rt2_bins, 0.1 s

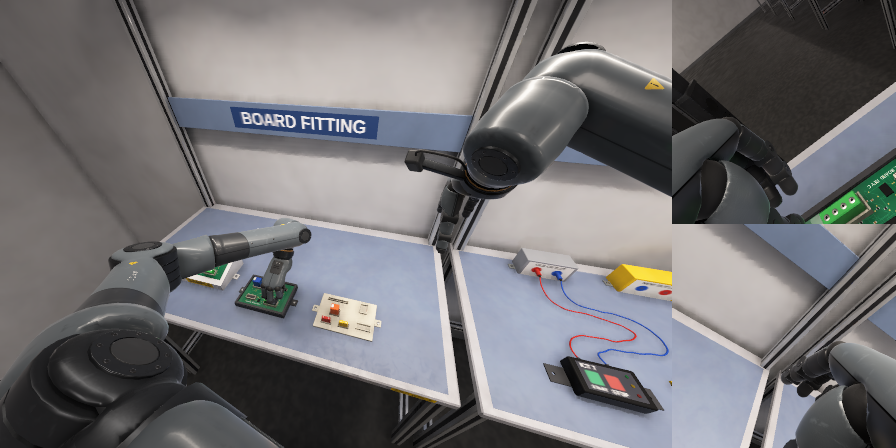R 505 -8 480, 0 0 -100, 100 0 0, 96, tips 17 -13 122, 29 106 123, 6 107 125, -18 107 121. L 426 404 99, -3 2 -100, 98 18 -2, 16, tips 17 -32 123, 25 -65 124, 6 -65 124, -13 -40 66. Base. Camera 126 38 746, 70 33 -63, 43 -90 0

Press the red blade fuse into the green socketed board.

0 128 128 128 128 128 128 0 128 128 128 128 128 128 128 128 128 128 128 128 131 109 129 128 128 128 242 129 123 126 128 130 128 128 130 127 128 129 126 128 128 128
